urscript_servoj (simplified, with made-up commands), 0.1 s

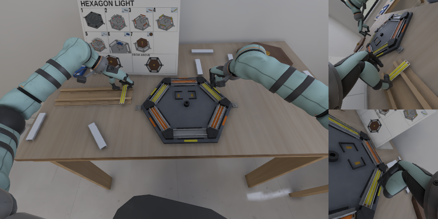R joints 71 40 -57 85 77 -70 45, 607 -69 50, 0 -1 -100, 84 54 0, 0, tips 18 37 67, 15 39 104, 5 37 62. L joints 46 57 -26 81 126 -90 -33, 537 283 38, 2 -6 -100, -22 97 -6, 16, tips 14 -19 90, 14 -59 92, 6 -37 62. Torso joints 230. Base. Head 12 46. Camera 145 18 494, 57 14 -81, 21 -98 -3
right: servoj([1.2410, 0.6972, -0.9930, 1.4764, 1.3399, -1.2288, 0.7819])
right: rq_move(255)
right: set_thumb([0.018, 0.037, 0.067])
right: set_index([0.015, 0.039, 0.104])
right: set_middle([0.005, 0.037, 0.062])
left: servoj([0.8008, 0.9993, -0.4619, 1.4079, 2.1990, -1.5781, -0.5838])
left: rq_move(205)
left: set_thumb([0.014, -0.019, 0.090])
left: set_index([0.014, -0.059, 0.092])
left: set_middle([0.006, -0.037, 0.062])
set_torso([0.230])
set_base([0.000, 0.000, 0.0000])
set_head([0.2101, 0.8018])

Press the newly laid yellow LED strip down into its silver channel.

right: servoj([1.2310, 0.6891, -0.9949, 1.4684, 1.3249, -1.2154, 0.7873])
right: set_thumb([0.018, 0.038, 0.068])
right: set_index([0.014, 0.040, 0.104])
right: set_middle([0.005, 0.036, 0.063])
left: servoj([0.7891, 0.9928, -0.4584, 1.3766, 2.2106, -1.5893, -0.6202])
left: rq_move(204)
set_base([0.000, 0.000, -0.0002])
